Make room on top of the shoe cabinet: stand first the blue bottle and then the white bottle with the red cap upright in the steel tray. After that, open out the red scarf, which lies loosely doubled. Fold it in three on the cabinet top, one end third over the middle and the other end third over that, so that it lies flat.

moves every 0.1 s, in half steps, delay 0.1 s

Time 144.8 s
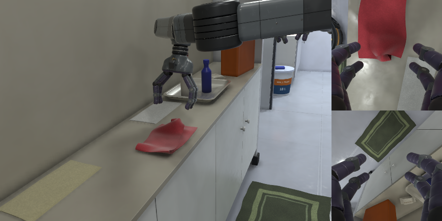C521 R636550575500600500405500469079t522451676i522549676m478549676r478451676e737501540 L499593505479596480407488535104t522561676i522438676m478439676r478561676e527517416

L457536461508500519500
L468536472506500515500
L481538485
L491540495500500503500
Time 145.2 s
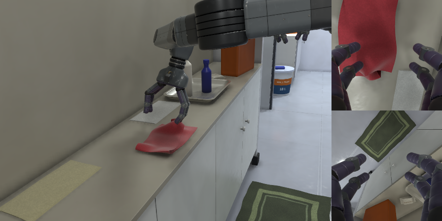C521 R636550575500600500405500469079t522451676i522549676m478549676r478451676e737501540 L490601498467593484410474534104t522561676i522438676m478439676r478561676e527515407

L496534502
L499526502
L500514500
hold
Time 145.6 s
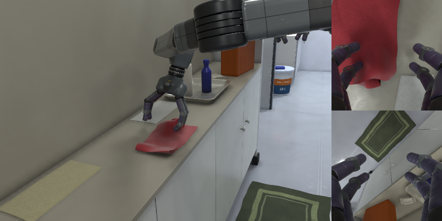C521 R636550575500600500405500469079t522451676i522549676m478549676r478451676e737501540 L489608498467593484410474534104t522561676i522438676m478439676r478561676e527516408

hold
L500500500
hold
Lm500499500
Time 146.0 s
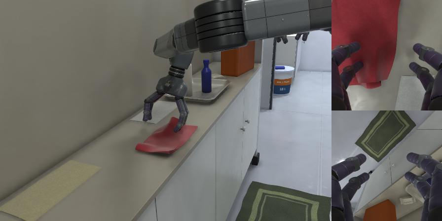C521 R636550575500600500405500469079t522451676i522549676m478549676r478451676e737501540 L489608498467593484410474534104t522561676i522438676m478439676r478561676e527516408

hold
hold
L500502500
hold
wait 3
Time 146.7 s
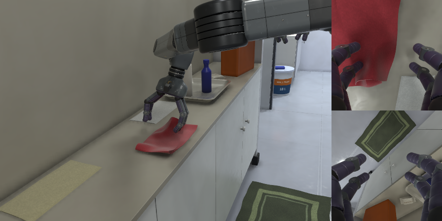C521 R636550575500600500405500469079t522451676i522549676m478549676r478451676e737501540 L489609498467593484410474534104t522561676i522438676m478438676r478561676e527517408

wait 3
L501502498
hold
hold
L500502500m500499499
hold
hold
Lm500499500
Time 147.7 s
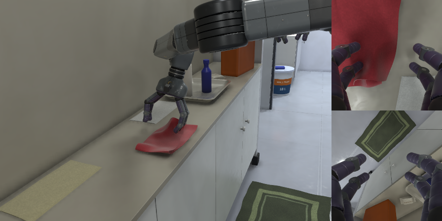C521 R636550575500600500405500469079t522451676i522549676m478549676r478451676e737501540 L489609498467593484410474534104t522561676i522438676m478439675r478561676e527517408

hold
L504500498m500499501
L510500497
L515502497
L519502495
L521502493
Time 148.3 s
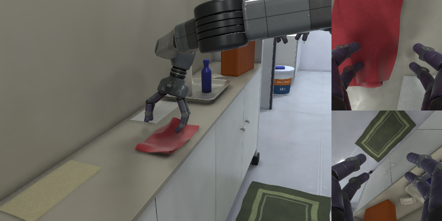C521 R636550575500600500405500469079t522451676i522549676m478549676r478451676e737501540 L491609498467593484410474534104t522561676i522438676m478440676r478561676e527516408

L522502495m500497500
L518502496m500496500
L515502497
L511502496
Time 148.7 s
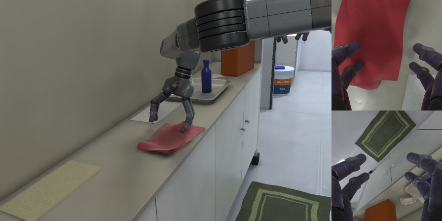C521 R636550575500600500405500469079t522451676i522549676m478549676r478451676e737501540 L495609497467593484410474534104t522561676i522438676m478440676r478561676e527516406

Lm500495500
hold
L498504499
hold
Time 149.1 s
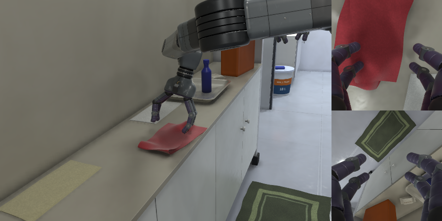C521 R636550575500600500405500469079t522451676i522549676m478549676r478451676e737501540 L496609496467593484410474534104t522561676i522438676m478439676r478561676e527516406

L496502499
L492502501m500495500
L483504502
L476504504m500498500
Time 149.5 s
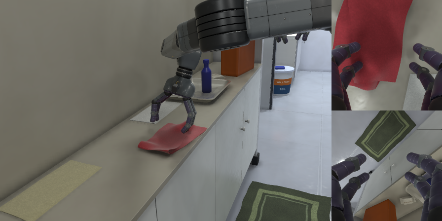C521 R636550575500600500405500469079t522451676i522549676m478549676r478451676e737501540 L496609497468593484410474534104t522561676i522438676m478437676r478561676e527516406

L472504506m500501500
L472504506m500503500
L475502506m500504500
L478502505m500505500
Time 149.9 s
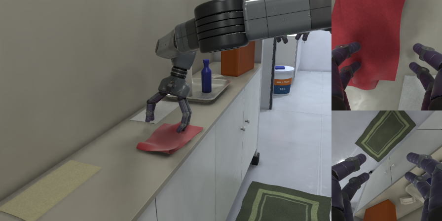C521 R636550575500600500405500469079t522451676i522549676m478549676r478451676e737501540 L491609498468593484409475534104t522561676i522438676m478433675r478561676e527517408

L482502504m500505501
L486500502
L492500501m500504501
hold
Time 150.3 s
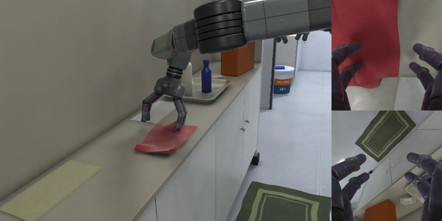C521 R636550575500600500405500469079t522451676i522549676m478549676r478451676e737501540 L487609499468593484409475534104t522561676i522438676m478437676r478561676e527517409

hold
hold
L500486500t500499500i500502500m500503500r500499499
L499470502t500490500i500510500m500510500r500491500
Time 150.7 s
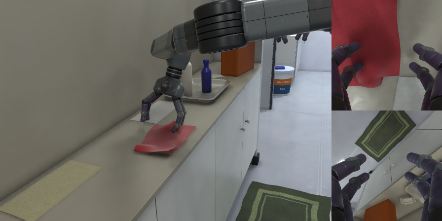C521 R636550575500600500405500469079t522451676i522549676m478549676r478451676e737501540 L486609499467593484410474534104t522561676i522438676m478439676r478561676e527517409

L498452506t500489500i500512500m500512500r500488500
L497442508500504500500t500491500i500512500m500512500r500488500
L498460506497516500500t500495500i500512500m500512500r500488500
L499484504494528498500t500495500i500512500m500512500r500488500
